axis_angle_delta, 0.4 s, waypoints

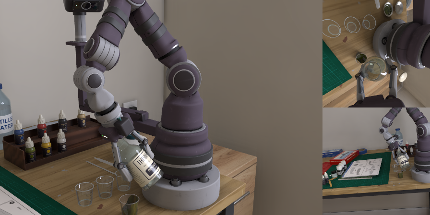R 128 -5 105, -44 13 -89, -89 4 45, 48. Camera 554 437 379, -72 -64 -26, -67 74 1

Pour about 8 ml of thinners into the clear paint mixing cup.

position: -0.7 4.5 -2.4; rotation: 0.88 0.44 -0.17 19.8; gripper: 3.6
